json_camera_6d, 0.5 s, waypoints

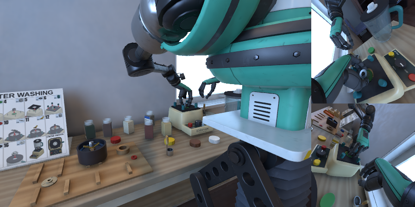R 311 -46 958, -23 94 25, -97 -24 0, 10, tips 15 35 124, 21 59 125, 4 60 125, -12 60 122, -27 62 109. L 175 4 894, 3 97 24, -89 13 -43, 21, tips 15 -27 124, 25 -63 126, 5 -63 125, -10 -43 55, -22 -42 51. Base. Camera 343, -3 -97 -24
{"right": {"position": [0.311, -0.046, 0.958], "rotation": [-0.062, 0.241, -0.969, -0.970, -0.241, 0.002], "gripper": 0.010, "thumb": [0.015, 0.035, 0.124], "index": [0.021, 0.059, 0.125], "middle": [0.004, 0.060, 0.125], "ring": [-0.012, 0.060, 0.122], "little": [-0.027, 0.062, 0.109]}, "left": {"position": [0.175, 0.004, 0.894], "rotation": [0.448, 0.197, -0.872, -0.894, 0.132, -0.429], "gripper": 0.021, "thumb": [0.015, -0.027, 0.124], "index": [0.025, -0.063, 0.126], "middle": [0.005, -0.063, 0.125], "ring": [-0.010, -0.043, 0.055], "little": [-0.022, -0.042, 0.051]}, "base": [0.000, 0.000, 0.000]}

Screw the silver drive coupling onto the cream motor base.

{"right": {"position": [0.311, -0.046, 0.958], "rotation": [-0.062, 0.241, -0.969, -0.971, -0.241, 0.002], "gripper": 0.010, "thumb": [0.015, 0.035, 0.124], "index": [0.021, 0.059, 0.125], "middle": [0.004, 0.059, 0.125], "ring": [-0.012, 0.060, 0.122], "little": [-0.027, 0.061, 0.109]}, "left": {"position": [0.174, 0.004, 0.893], "rotation": [0.209, 0.221, -0.953, -0.977, 0.073, -0.198], "gripper": 0.006, "thumb": [0.018, -0.055, 0.114], "index": [0.021, -0.045, 0.119], "middle": [0.005, -0.050, 0.120], "ring": [-0.010, -0.043, 0.056], "little": [-0.022, -0.042, 0.051]}, "base": [0.000, 0.000, 0.000]}
